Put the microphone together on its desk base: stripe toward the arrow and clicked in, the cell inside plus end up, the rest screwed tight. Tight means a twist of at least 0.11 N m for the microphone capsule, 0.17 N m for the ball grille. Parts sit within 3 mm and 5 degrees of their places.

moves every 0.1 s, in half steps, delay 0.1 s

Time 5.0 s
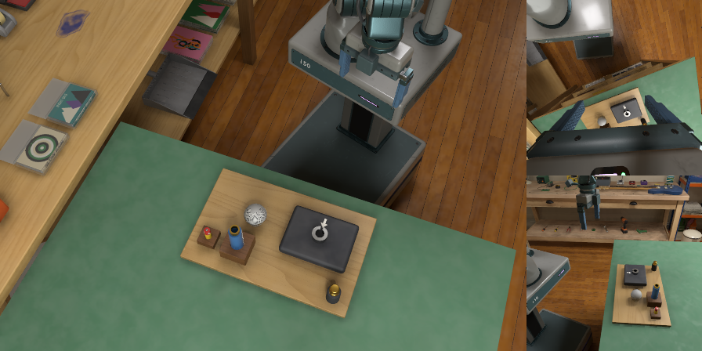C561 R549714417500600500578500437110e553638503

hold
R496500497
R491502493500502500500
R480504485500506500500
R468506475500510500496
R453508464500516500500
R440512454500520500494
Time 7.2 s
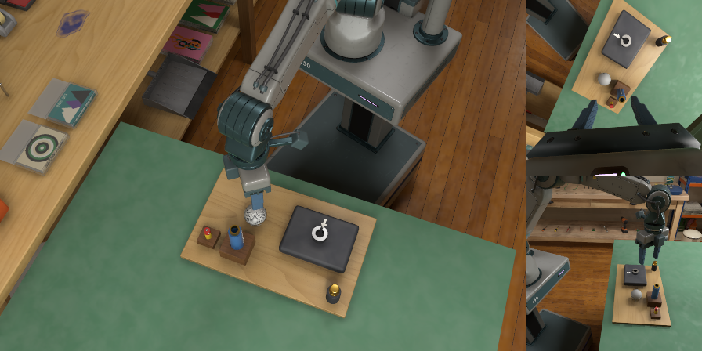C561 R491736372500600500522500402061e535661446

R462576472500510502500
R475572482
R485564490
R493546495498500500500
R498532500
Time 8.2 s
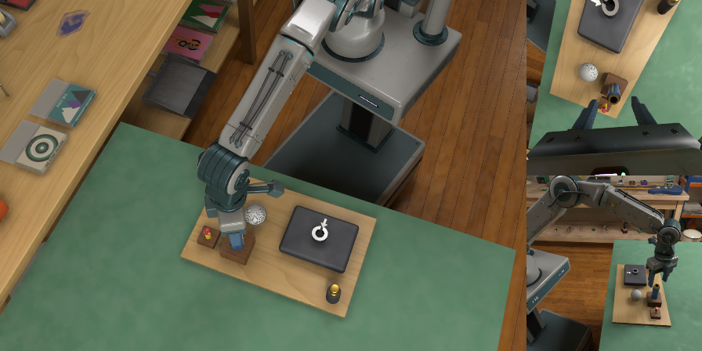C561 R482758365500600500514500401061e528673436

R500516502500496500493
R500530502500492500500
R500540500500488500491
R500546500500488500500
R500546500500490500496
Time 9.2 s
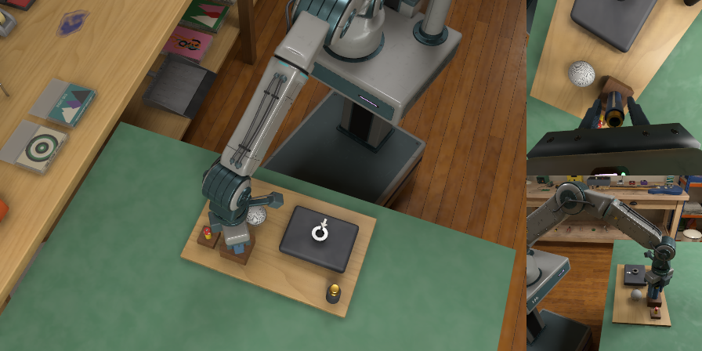C561 R482774366500600500523500403046e526678433

R502504500500498500503
hold
R498500500500500500500
R498500500500500500495
hold
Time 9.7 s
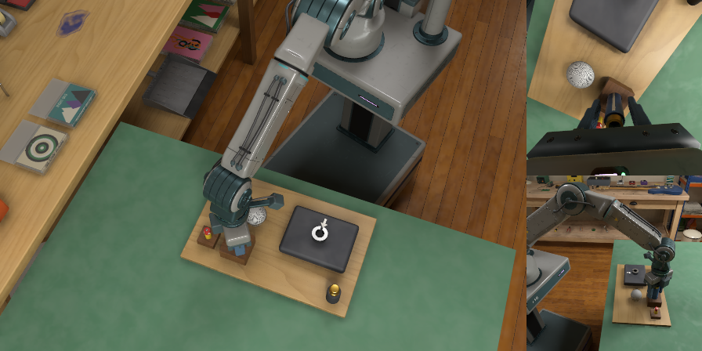C561 R482775365500600500523500403049e525679432

R500500500500500500500
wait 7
R500498502500500500460
R500498502500500500460
R500500500500500500470
hold
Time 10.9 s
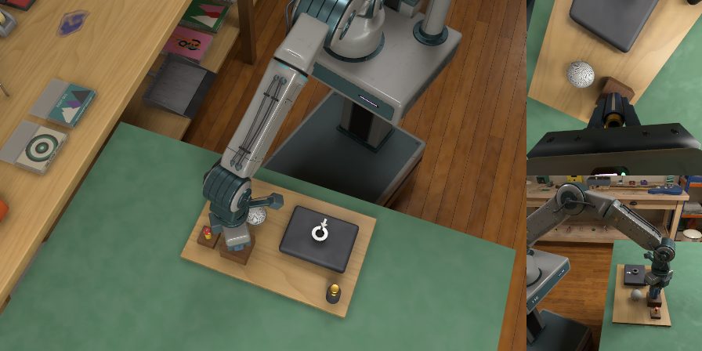C561 R482775366500600500523500403027e525679432

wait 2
R500496500
R500490500e508496499
R500484500
R502478498
R500472500
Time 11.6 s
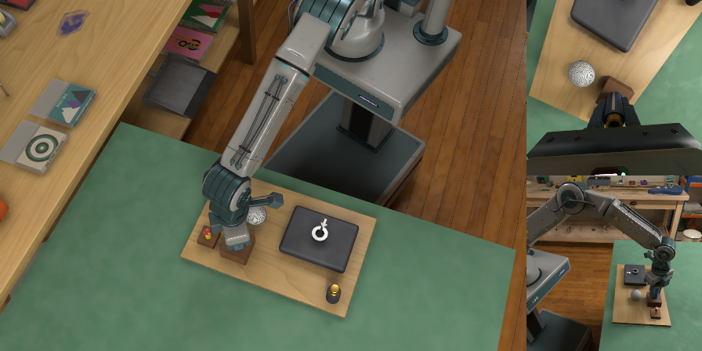C561 R482774365500600500524500403027e526678432

R498466500
R500462500
R500460500
R504460501500494500500
R508460501500488500500
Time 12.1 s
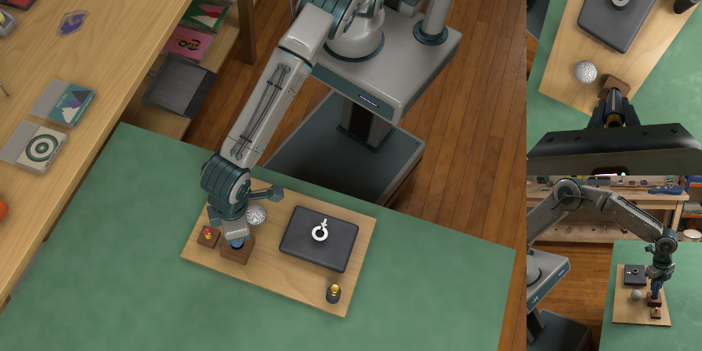C561 R482766365500600500523500403027e527676434

R524462504500476500500
R538466504500468500500
R552472506500462500500
R558478505500460500500
R560482505500460500500
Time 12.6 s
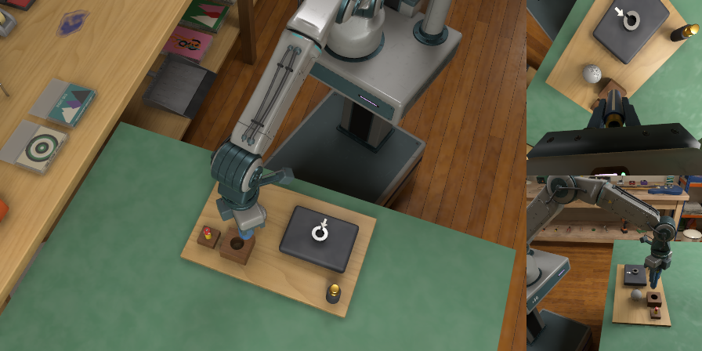C561 R489757366500600500543500410027e531669438

R560486505500460500500
R560492505500460500500
R562494506500460500500
R562496506502462500500
R562498506502462500500
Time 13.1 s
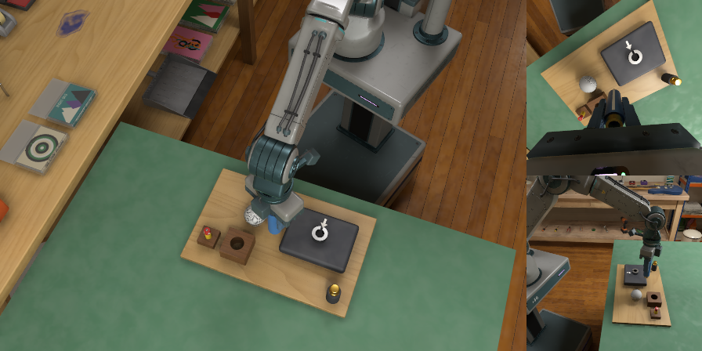C561 R504755367500600500572500430027e536663443

R562502506500462500500
R560506507500462498500
R552508506500466498500
R544512505500472500500
R536516504500484500500
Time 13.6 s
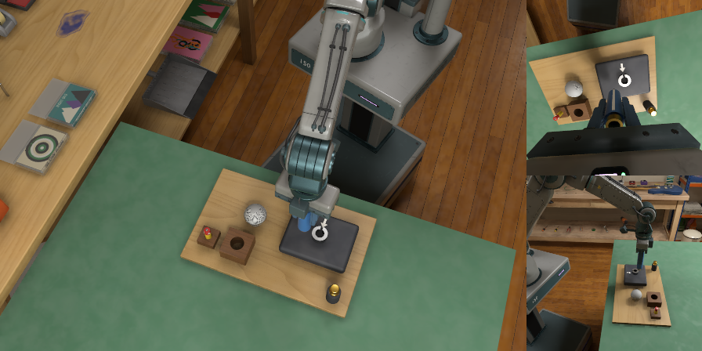C561 R519755369500600500590500457027e541660446

R534518503
R524520502
R516520503
R506516501
R502512500
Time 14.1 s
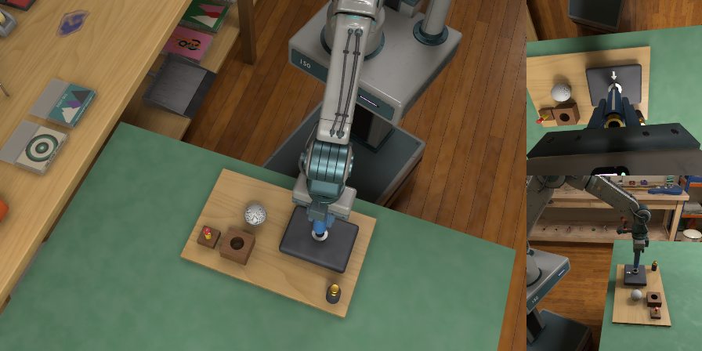C561 R526760369500600500593500463027e543660445

hold
hold
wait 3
R500500502
R500504502
R500506502
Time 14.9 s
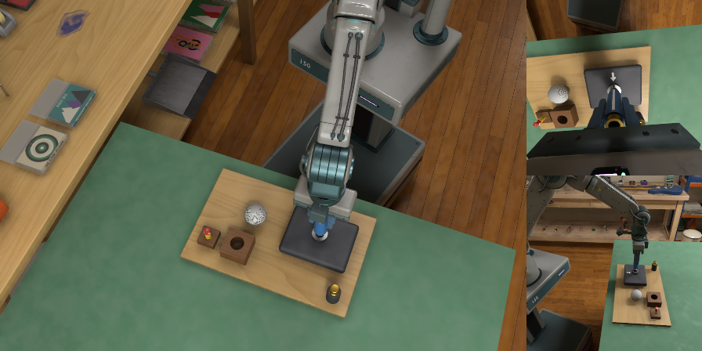C561 R526762370500600500593500463027e543660445

R500508500
R500508500
R500510500
R500510500
R500510502
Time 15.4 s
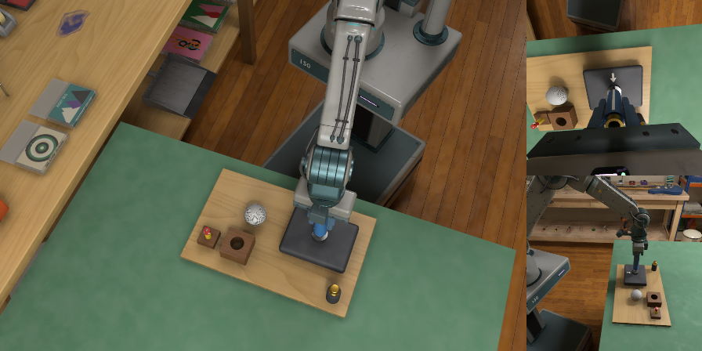C561 R526764370500600500593500463027e543661444

R500510502
R500510502
R500510500
R500510500
R500510500
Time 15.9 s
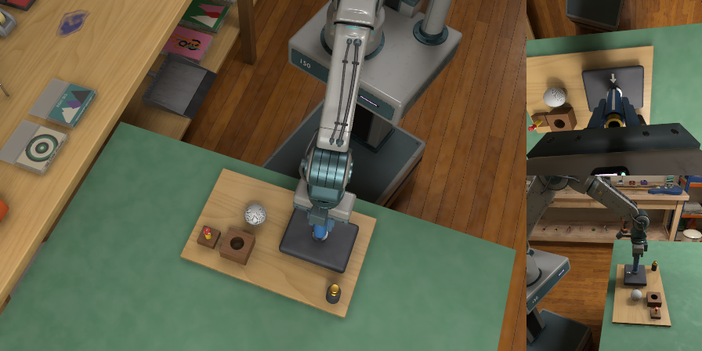C561 R526766370500600500593500463027e543662443

R500512500
R500500500
R500498500
hold
hold
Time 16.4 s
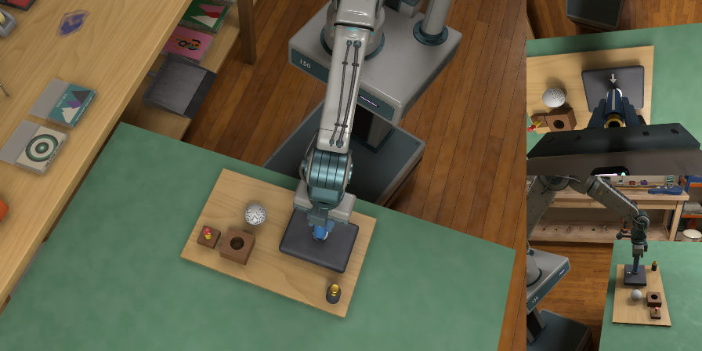C561 R526766370500600500593500463027e543662443

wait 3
R500500500
R500502500
R500504500
R500506500
R500508500
R500510500
R500512500
R500514500
R500516500
R500516500
R500518500
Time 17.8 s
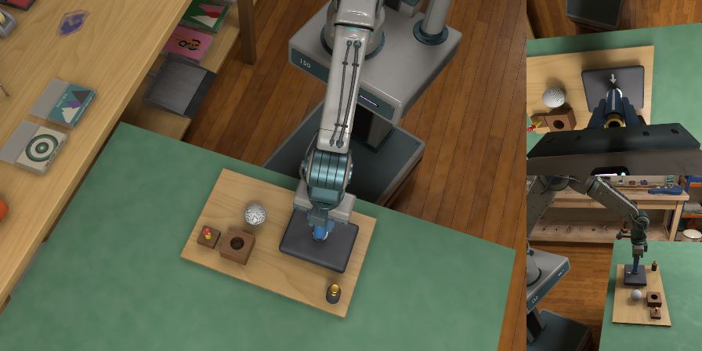C561 R526767370500600500593500463027e542662443

hold
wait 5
R500508502
R500504502
R500502502
R500498502
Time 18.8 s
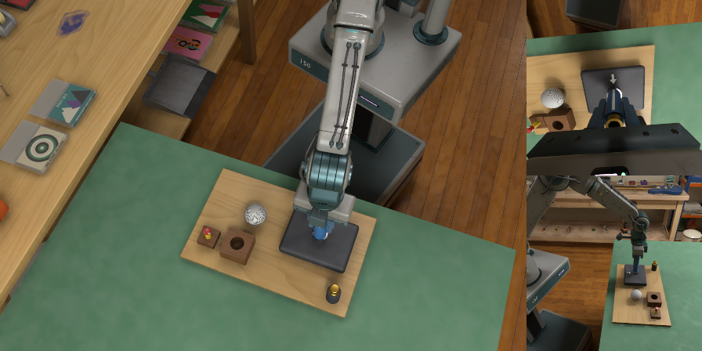C561 R526767370500600500593500463027e542662442

R500496502
R500494502
hold
R500492502
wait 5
R500498502500500500500
hold
hold
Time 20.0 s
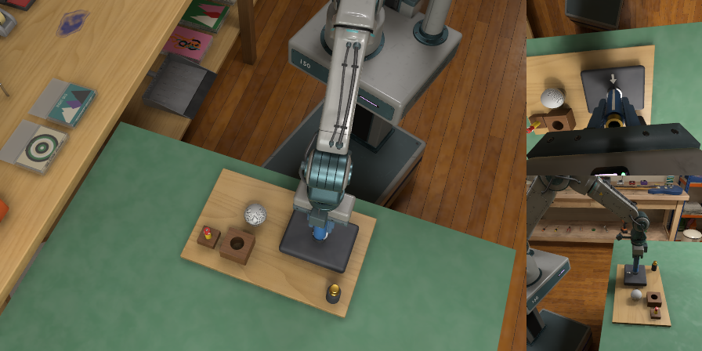C561 R526767370500600500593500463027e542662443

hold
hold
hold
hold
hold
R500500500500500500516
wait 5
R500488502
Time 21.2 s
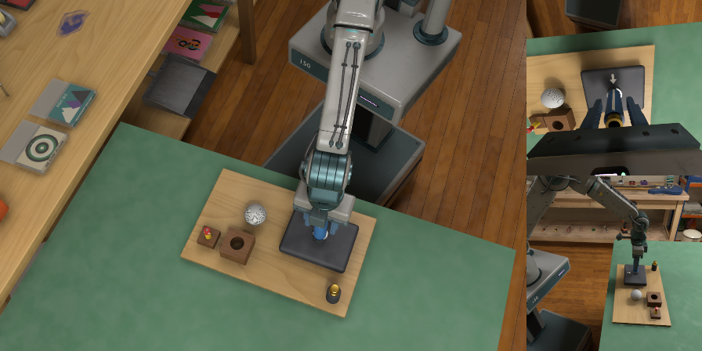C561 R526767370500600500593500463043e542662443

R500478502
R500466500
R500462500
R500452500
R498444502
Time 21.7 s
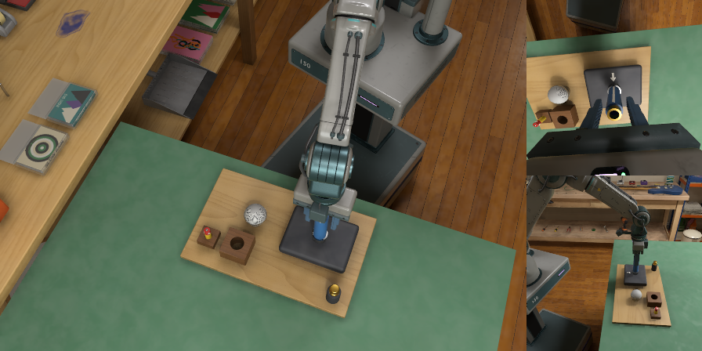C561 R526761370500600500593500463043e543660445

R490438500
R478438500
R451448500
R425462502
R402480503
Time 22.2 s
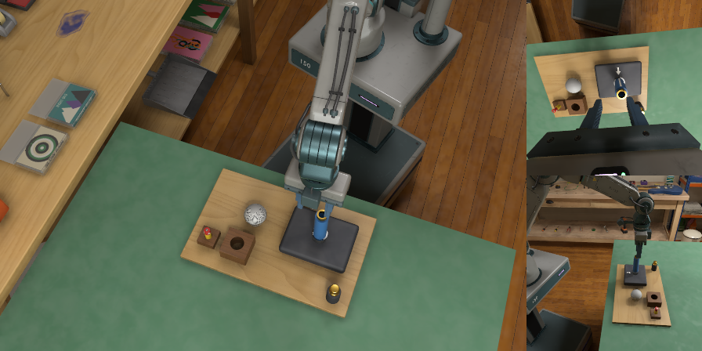C561 R520746370500600499593500463043e542657450

R394492501500500500497
R394504503502500500507
R394510503500500500506
R396520506
R398528506
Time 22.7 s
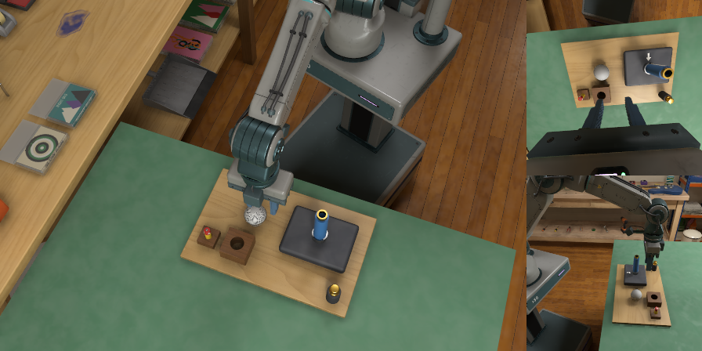C561 R494746371501600500593499463038e531661447

R402540505500500502500
R406550503500500502495
R417562503
R431570503
R453574501
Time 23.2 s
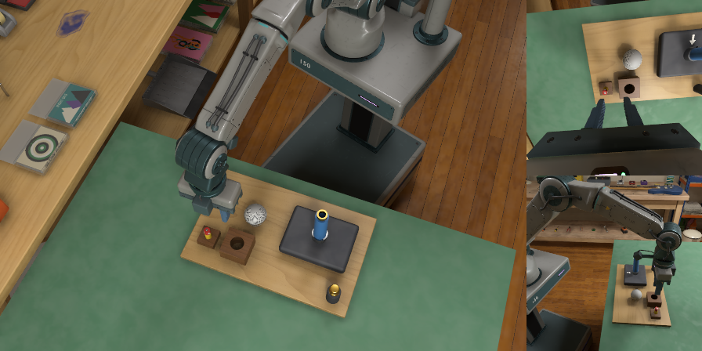C561 R471758372500600500593500463033e518671442

R472570500
R488562500
R496552501
R500540500
R500532500
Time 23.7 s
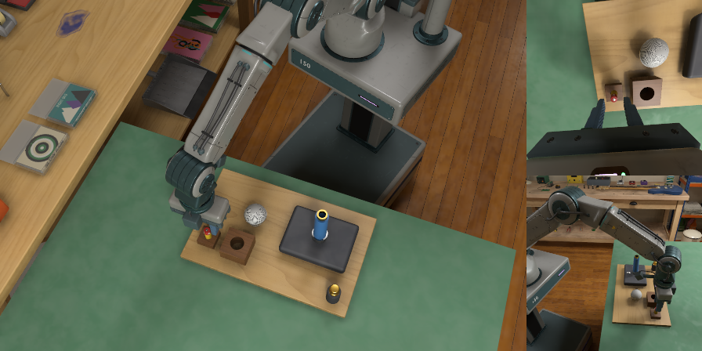C561 R466774372500600500593500463033e512680438

R500524500
R500518500
R500510500
R500506500
hold
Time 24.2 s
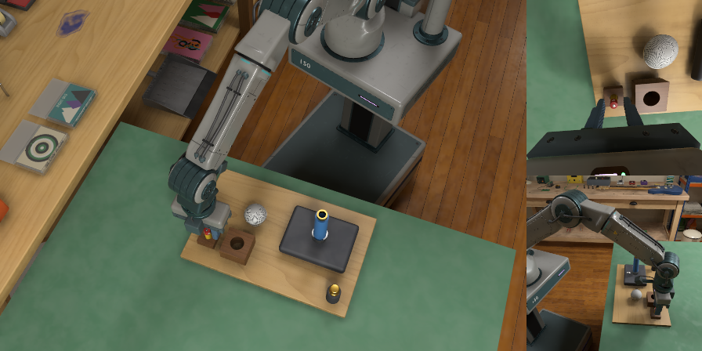C561 R466779372500600500593500463033e511682437

hold
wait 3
R500500500500500500467
hold
hold
hold
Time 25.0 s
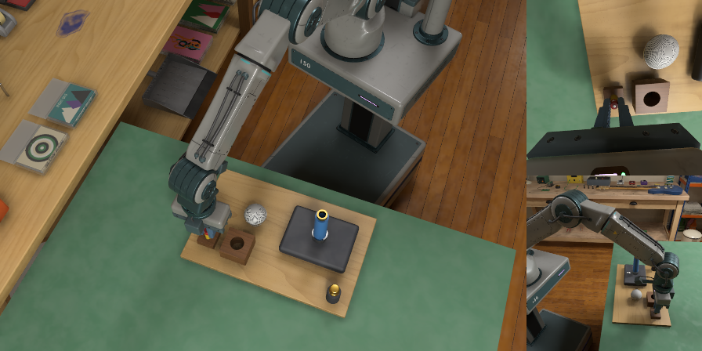C561 R466779372500600500593500463012e511682437

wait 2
R500496500
R500492500
R500484500
R500476500
R500468500
R500462500
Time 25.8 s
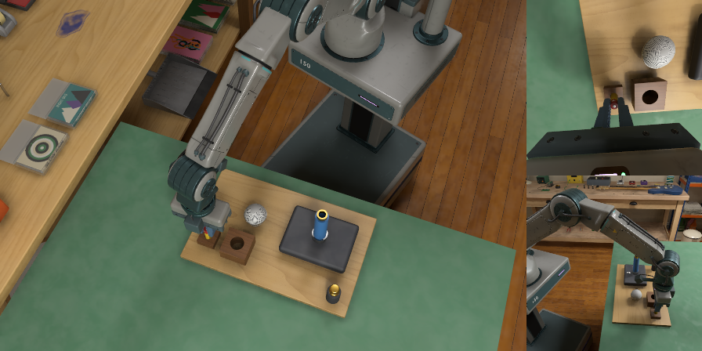C561 R466776372500600500593500463012e511681438

R502452500
R506444499
R512440498
R520438499
R535434499
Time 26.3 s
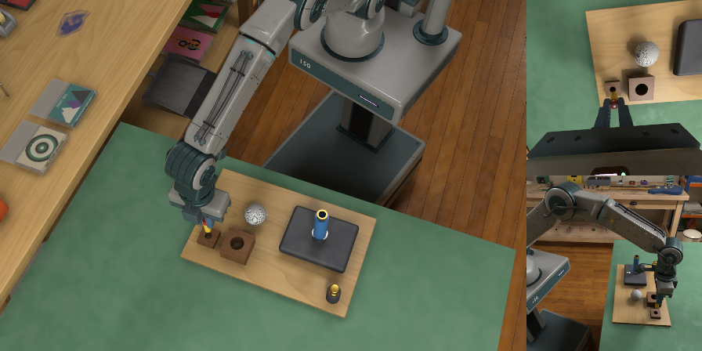C561 R467764372500600500593500463012e514676440

R549428500
R563430498
R571434497
R577442498
R579446498
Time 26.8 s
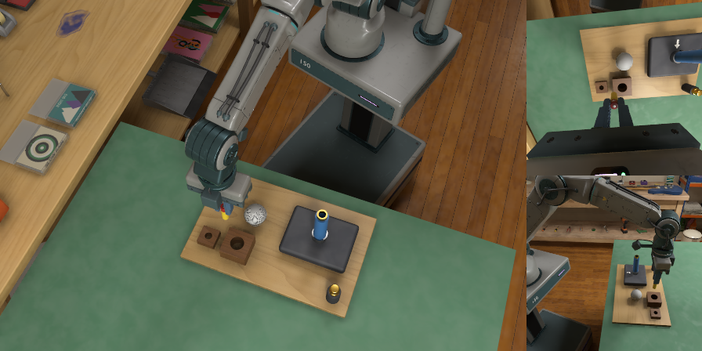C561 R479747371500600500593500463012e522666445

R583454499
R587458498
R589466498
R592470496
R592482496
